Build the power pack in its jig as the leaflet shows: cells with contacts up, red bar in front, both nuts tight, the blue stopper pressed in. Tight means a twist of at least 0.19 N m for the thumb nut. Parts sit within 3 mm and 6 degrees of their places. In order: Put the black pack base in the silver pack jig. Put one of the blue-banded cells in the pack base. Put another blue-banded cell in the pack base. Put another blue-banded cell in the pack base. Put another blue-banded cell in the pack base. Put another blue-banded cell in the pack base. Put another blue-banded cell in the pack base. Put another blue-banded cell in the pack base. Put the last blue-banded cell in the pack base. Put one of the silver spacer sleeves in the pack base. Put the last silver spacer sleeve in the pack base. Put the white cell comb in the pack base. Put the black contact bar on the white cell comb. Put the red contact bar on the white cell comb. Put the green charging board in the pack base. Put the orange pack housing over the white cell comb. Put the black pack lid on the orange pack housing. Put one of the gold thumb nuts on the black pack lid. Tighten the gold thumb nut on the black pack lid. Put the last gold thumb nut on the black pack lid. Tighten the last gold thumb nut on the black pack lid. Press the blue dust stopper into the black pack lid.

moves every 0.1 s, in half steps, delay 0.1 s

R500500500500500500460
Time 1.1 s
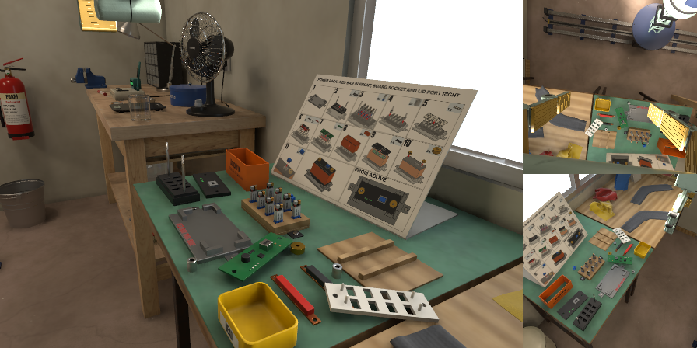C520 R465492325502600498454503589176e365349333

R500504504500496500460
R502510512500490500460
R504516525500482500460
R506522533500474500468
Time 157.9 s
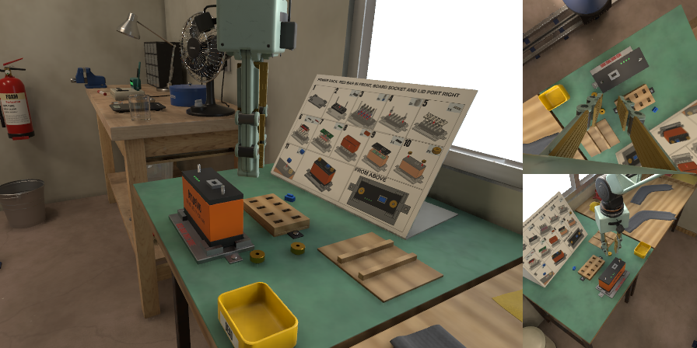C520 R494538386499600497516503599038e402383366

R528502489501464497500
R527502488502466499500
R527504488500466500500
R526506489499464498500
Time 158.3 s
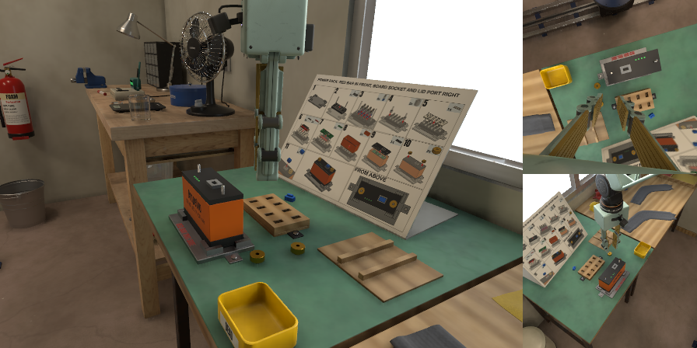C520 R500538384500600497490503599038e405386365

R527506490499464498500
R525506491499464498500
R523510492499464498500
R519512492501464497500
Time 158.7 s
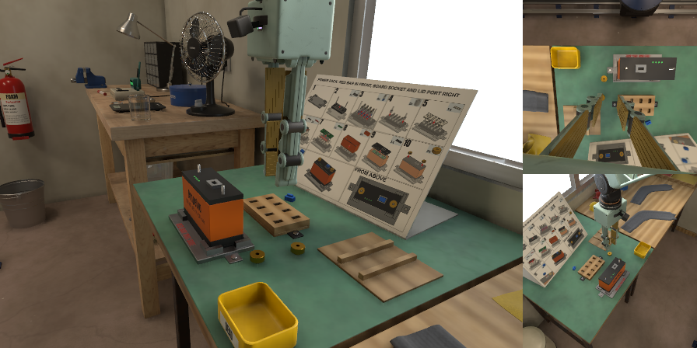C520 R505540381501600497463503593038e408391364

R519514492501464497500
R521530489500464500500
R525546487500466500500
R524560490500466500500
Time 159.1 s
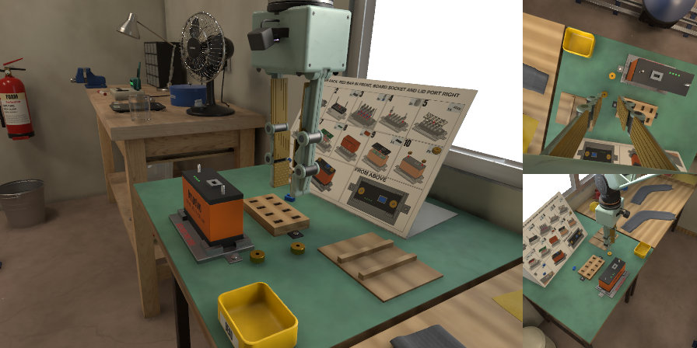C520 R509544379502600498440503580038e412395363

R519564492501466497500
R513566495501472497500
R508562494501480497500
R505552497501488497500
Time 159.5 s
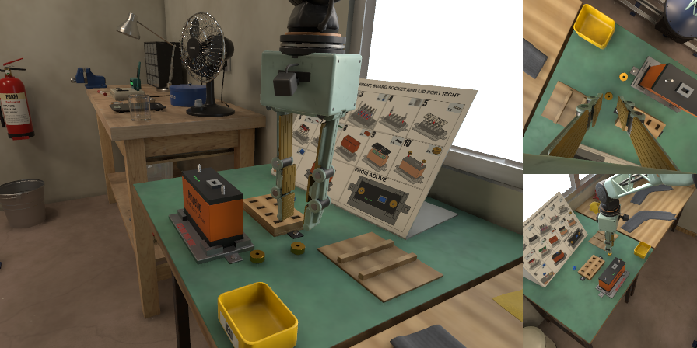C520 R512558377501600499423502564038e418405362

R500540500
R500522500
hold
R500498500
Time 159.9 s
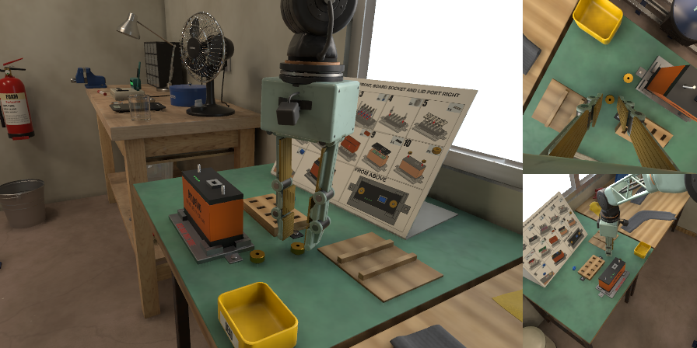C520 R512565377502600499421502561038e421410362

hold
R501502502
R500510500
R500518500
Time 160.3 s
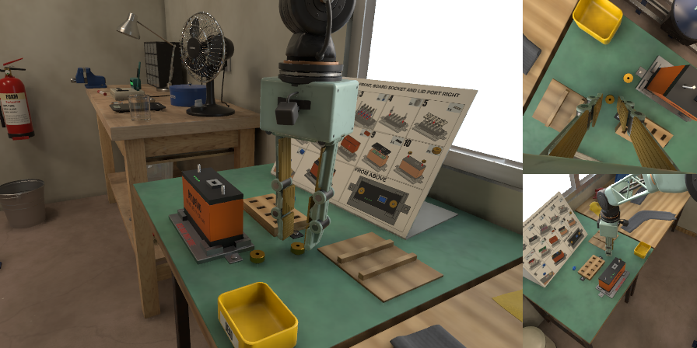C520 R512565377503600499421503561038e421410362

R500522500
R500520500
R500512500
hold
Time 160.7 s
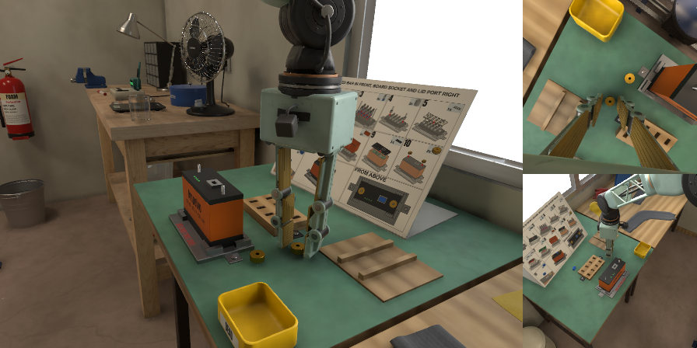C520 R512569377502600499421503561038e422412362

hold
R500500500
R500502500500500500476
hold
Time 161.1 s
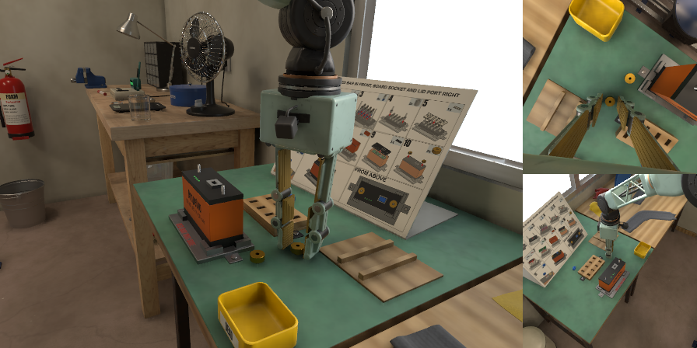C520 R513569377503600499421503561038e422413362

hold
hold
hold
hold
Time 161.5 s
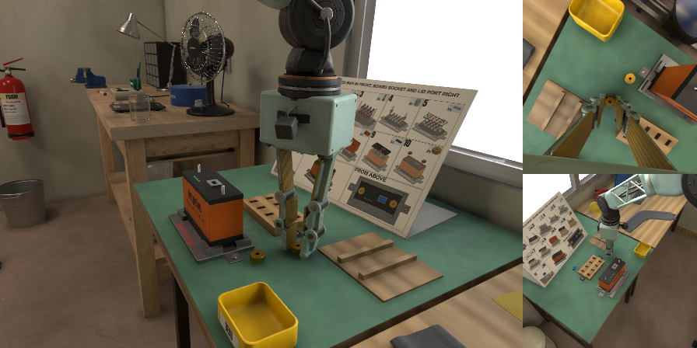C520 R513570377503600499421503562023e423413362

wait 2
R500482500500494500500
R501464502500488500500
R497444504500480500500
R493440508498472501500
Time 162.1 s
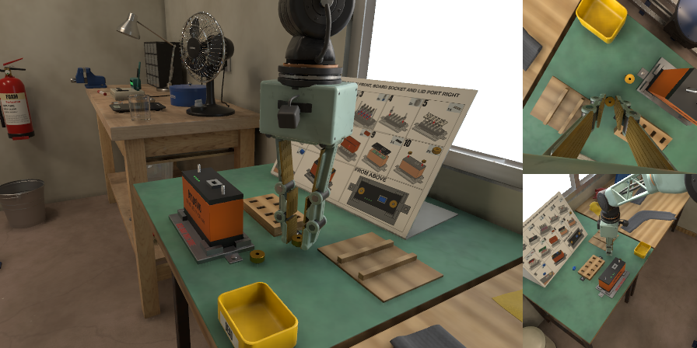C520 R512564377503600499418503557023e421410362

R488444511498468501500
R484458517498466501500
R483470518499464503500
R484470520499464503500
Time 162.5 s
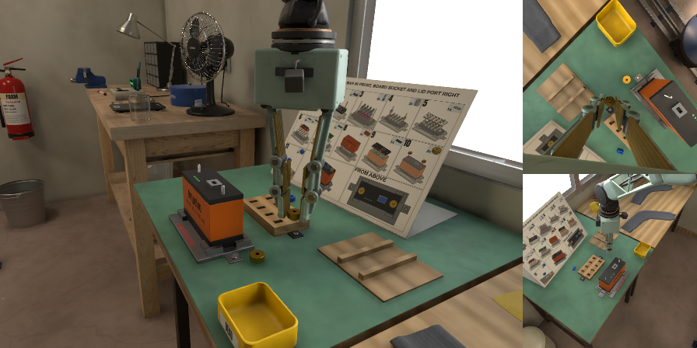C520 R510554379504600499406504535023e416402364

R484470520501464502500
R482470521501464502500
R480470522501464502500
R480470522501464502500
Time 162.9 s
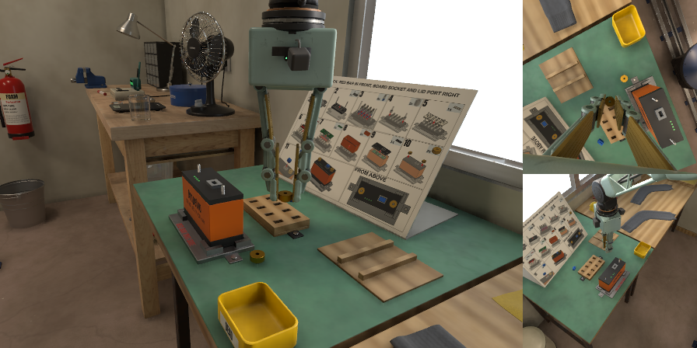C520 R506548383503600500400503508023e413397366

R482468521500464500500
R482472521500464500500
R481474519499464503500
R479474520499464503500
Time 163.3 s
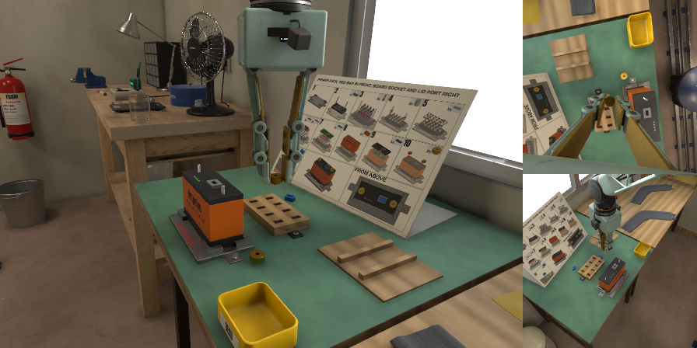C520 R502542387504600501402504481023e408391368

R476476519501464502500
R474480519501466502500
R471482518501466502500
R470486520501464502500
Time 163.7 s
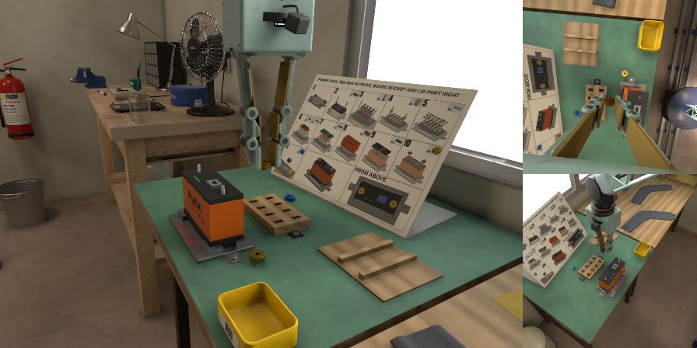C520 R497537391503600502410504456023e404387370

R469490519501464502500
R469490519500464500500
R466492518498464501500
R464496517499464503500
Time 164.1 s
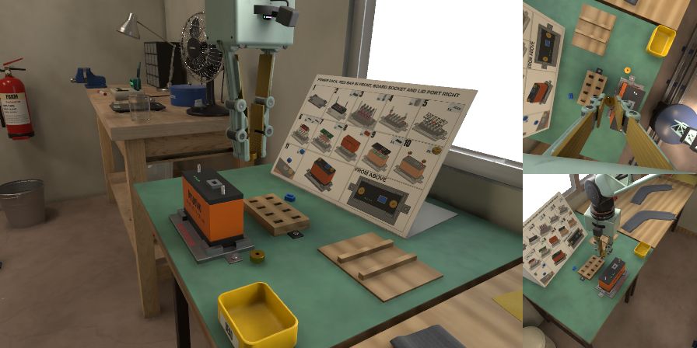C520 R491534395503600503426504433023e399382372

R465500514499464503500
R465498514501464502500
R463500515501464502500
R460500514501466502500
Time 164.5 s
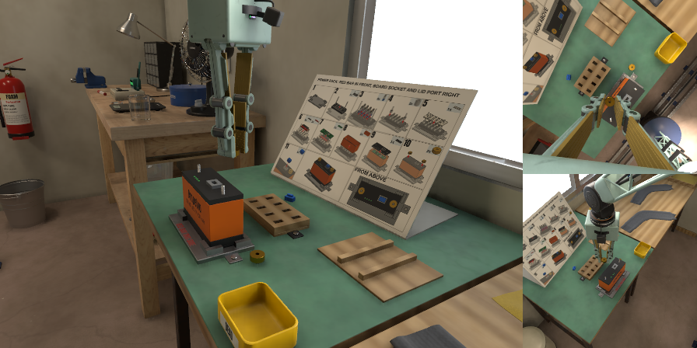C520 R484534398502600503446503416023e395378374

R462500514501466502500
R462498514501464502500
R463500515501464502500
R461502516499464503500
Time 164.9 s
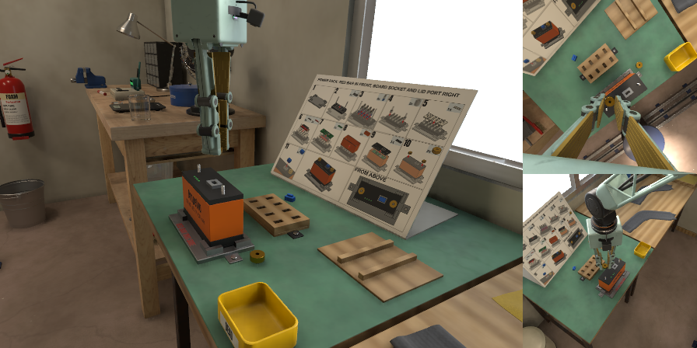C520 R476534401501600503470504405023e391374376

R466500513499468503500
R473502512500472500500
R481508508501482502500
R487518505501490502500
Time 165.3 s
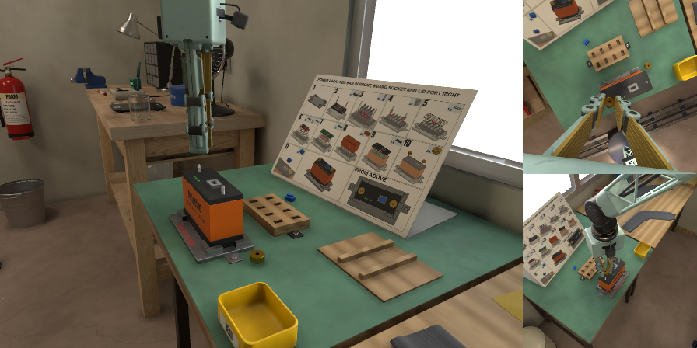C520 R470535404500600503493503400023e387371378

R495524503
R497524504
R501514502
hold
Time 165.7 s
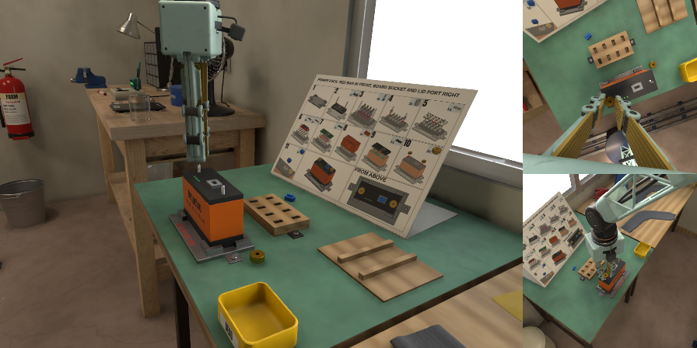C520 R468540404499600503495503400023e389373379

R500498500
hold
hold
R500504500
R501506502
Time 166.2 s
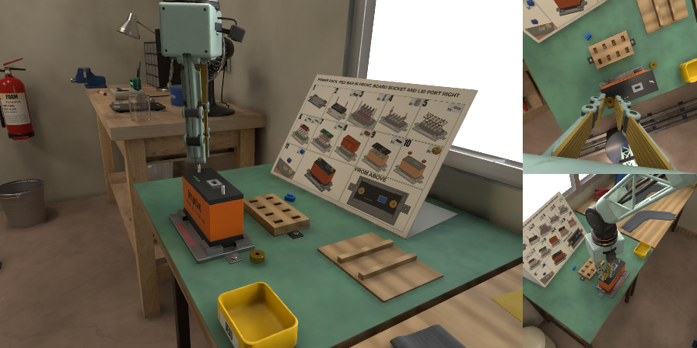C520 R469540404499600503495503400023e389373379

R501508502
R500506500
R500506500
R500506500
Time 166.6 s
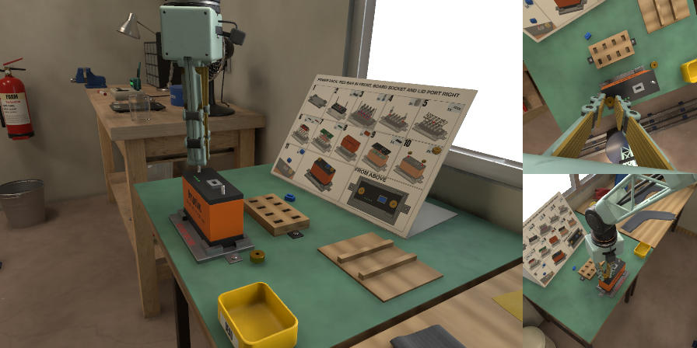C520 R469541405499600503495503400023e390374379

hold
R500502500
hold
hold
